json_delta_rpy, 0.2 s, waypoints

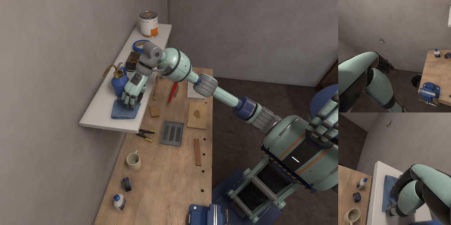R 583 -537 577, 8 -17 -98, 94 35 1, 20, tips 15 29 125, 21 64 125, 4 65 126, -12 65 122. L 313 -32 790, 0 0 -100, -100 0 0, 96, tips 15 12 123, 21 -106 124, 4 -106 125, -13 -107 122. Camera 784 -28 1144, -38 -52 -76, -81 59 0

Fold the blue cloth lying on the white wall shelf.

{"right": {"position": {"x": -0.9, "y": 0.2, "z": -5.2}, "thumb": {"thumb_x": -0.1, "thumb_y": 0.0, "thumb_z": 0.3}, "index": {"index_x": 0.0, "index_y": 0.7, "index_z": -0.1}, "middle": {"middle_x": 0.0, "middle_y": 0.1, "middle_z": 0.2}, "ring": {"ring_x": 0.0, "ring_y": -0.1, "ring_z": 0.0}}, "left": {"position": {"x": 0.1, "y": 0.1, "z": 0.0}, "rotation": {"roll": 0.0, "pitch": -0.1, "yaw": 0.0}}}
